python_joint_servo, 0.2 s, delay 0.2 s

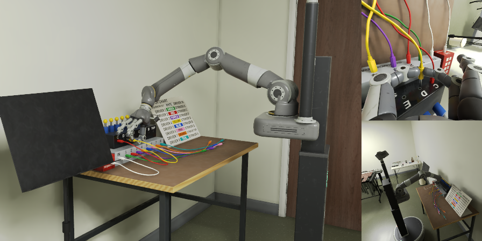R joints 15 62 26 68 1 58 -110, 773 154 108, 9 57 -81, 12 80 58, 5, tips 0 -16 157, 30 94 176, 0 12 159, -30 94 176. Torso joints 787. Base. Camera -202 1986 545, 36 -92 -16, -93 -37 1
arm.servo_j([0.259, 1.077, 0.454, 1.194, 0.022, 1.010, -1.923])
arm.gripper.move(0.005)
arm.move_thumb(0.000, -0.016, 0.157)
arm.move_index(0.030, 0.094, 0.176)
arm.move_middle(0.000, 0.012, 0.159)
arm.move_ring(-0.030, 0.094, 0.176)
torso.move(0.787)
base.move(0.000, 0.000, 0.000)

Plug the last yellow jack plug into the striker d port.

arm.servo_j([0.241, 1.120, 0.441, 1.099, -0.005, 1.069, -1.928])
arm.gripper.move(0.000)
arm.move_thumb(0.000, 0.000, 0.147)
arm.move_middle(0.000, -0.013, 0.142)
